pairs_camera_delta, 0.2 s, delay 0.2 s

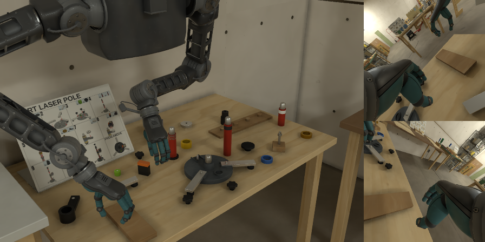R -185 254 1077, 2 91 42, 99 5 -15, 48, tips 15 15 124, 21 78 126, 4 78 125, -12 79 121. L -90 121 1324, 6 90 44, -40 -38 84, 48, tips 15 -16 124, 21 -78 125, 4 -78 125, -12 -79 122. Base. Camera 805, -2 -91 -42

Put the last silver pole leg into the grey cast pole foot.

R: position x=+0 y=+0 z=+0 grip=-1 thumb thumb_x=+0 thumb_y=+0 thumb_z=+0 index index_x=+0 index_y=+0 index_z=+0 ring ring_x=+0 ring_y=-1 ring_z=+0 | L: position x=-92 y=+34 z=+17 rotation rx=+1.0 ry=+3.7 rz=-0.4 grip=+1 thumb thumb_x=+0 thumb_y=+0 thumb_z=+0 index index_x=+0 index_y=+0 index_z=+0 middle middle_x=+0 middle_y=+0 middle_z=+0 ring ring_x=+0 ring_y=+0 ring_z=+0
